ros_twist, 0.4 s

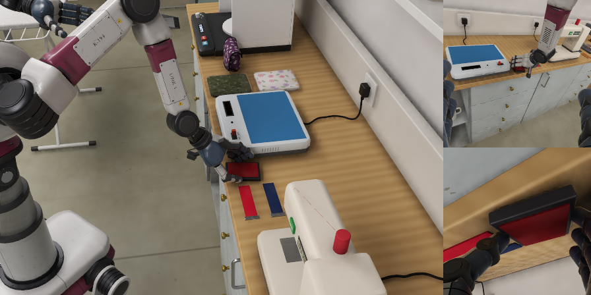R 473 -488 25, 37 -52 -77, 91 38 18, 65, tips 0 -17 147, 23 62 148, 0 65 147, -23 65 147. L 426 48 346, 22 -95 -24, -96 -25 14, 126, tips 0 76 145, 23 -74 147, 0 -74 147, -23 -74 147. Camera -337 -1046 920, 62 47 -63, 60 -80 -1

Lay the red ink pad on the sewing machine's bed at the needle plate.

right_twist: {linear: {x: -0.054, y: -0.052, z: 0.139}, angular: {x: 0.00, y: 0.00, z: 0.02}}
right_gripper: {position: 0.051}
right_thumb: {thumb_x: 0.000, thumb_y: 0.000, thumb_z: 0.000}
right_index: {index_x: 0.000, index_y: 0.000, index_z: 0.000}
right_middle: {middle_x: 0.000, middle_y: 0.000, middle_z: 0.000}
right_ring: {ring_x: 0.000, ring_y: 0.000, ring_z: 0.000}
left_twist: {linear: {x: 0.000, y: 0.000, z: 0.000}, angular: {x: 0.00, y: 0.00, z: 0.00}}
left_gripper: {position: 0.126}
left_thumb: {thumb_x: 0.000, thumb_y: 0.000, thumb_z: 0.000}
left_index: {index_x: 0.000, index_y: 0.000, index_z: 0.000}
left_middle: {middle_x: 0.000, middle_y: 0.000, middle_z: 0.000}
left_ring: {ring_x: 0.000, ring_y: 0.000, ring_z: 0.000}
